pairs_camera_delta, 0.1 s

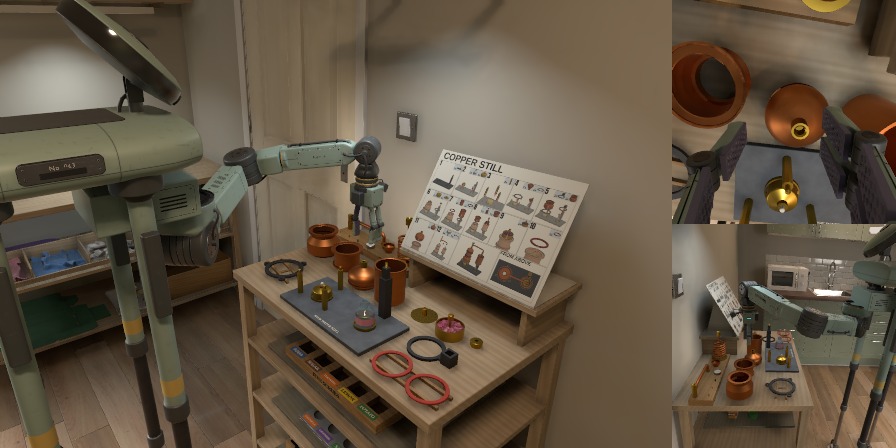R 86 27 1423, 0 93 37, 71 26 -65, 60. Base. Camera 715, 0 -93 -38

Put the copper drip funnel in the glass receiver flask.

position x=+25 y=-13 z=+38 rotation rx=+0.4 ry=-14.4 rz=-6.1
